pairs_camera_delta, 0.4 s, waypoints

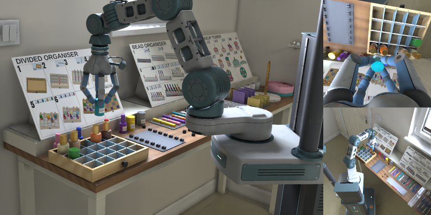R -218 -30 1482, -5 96 28, -97 2 -25, 29, tips 0 -24 158, 27 0 158, 0 24 158, -21 0 157. Base. Camera 589, 5 -96 -29

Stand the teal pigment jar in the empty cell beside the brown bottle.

position x=+60 y=+21 z=-22 rotation rx=+0.3 ry=-6.3 rz=-1.7 grip=-15 thumb thumb_x=+0 thumb_y=+13 thumb_z=-6 index index_x=-20 index_y=+0 index_z=-9 middle middle_x=+1 middle_y=-20 middle_z=-10 ring ring_x=+16 ring_y=+0 ring_z=-8 | base forward=+0 left=+0 turn_left=+0.0
